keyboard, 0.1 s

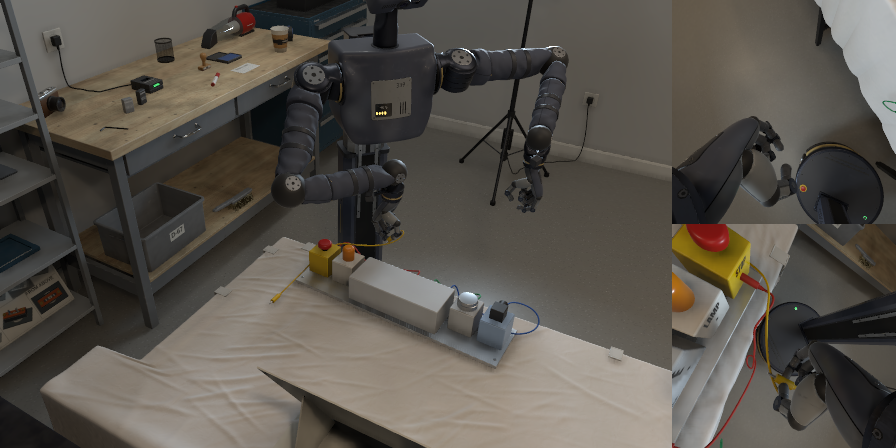R 170 1017 1447, 40 84 -37, -59 55 60, 0, tips 18 36 105, 19 56 107, 7 45 63, -10 42 56, -22 42 51. L 541 958 1554, -61 78 13, -73 -62 28, 11, tips 17 -29 106, 17 -66 108, 6 -43 74, -10 -40 66, -22 -39 60. Base. Camera 1081, 0 55 83, 100 0 0

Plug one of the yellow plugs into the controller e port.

R> d6 f1 s5 k2 q1
